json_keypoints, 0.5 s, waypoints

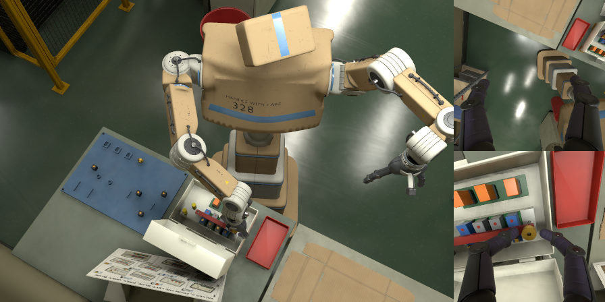R 433 -66 111, 0 0 -100, 60 80 0, 33, tips 0 -25 145, 0 25 146. L 378 375 517, 0 0 -100, 0 -100 0, 126, tips 0 75 146, 0 -74 147. Base. Camera 882 -37 1718, -43 -5 -90, -8 100 -1
{"right": {"points": [432.9, -66.3, 231.0, 416.7, -87.3, 110.9, 448.8, -44.7, 111.0], "thumb": [0.0, -25.4, 145.4], "index": [0.0, 24.5, 146.3]}, "left": {"points": [378.3, 375.7, 636.6, 378.2, 302.4, 516.8, 378.1, 448.5, 516.4], "thumb": [0.0, 74.5, 146.0], "index": [0.0, -74.1, 146.5]}, "base": [0.0, 0.0, 0.000]}

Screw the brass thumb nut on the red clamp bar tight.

{"right": {"points": [432.9, -66.4, 230.0, 442.7, -91.4, 110.0, 422.5, -42.3, 109.9], "thumb": [0.0, -25.6, 145.3], "index": [0.0, 24.9, 146.3]}, "left": {"points": [378.3, 376.1, 636.4, 378.2, 302.9, 516.5, 378.2, 449.0, 516.4]}, "base": [0.4, 0.2, 0.000]}
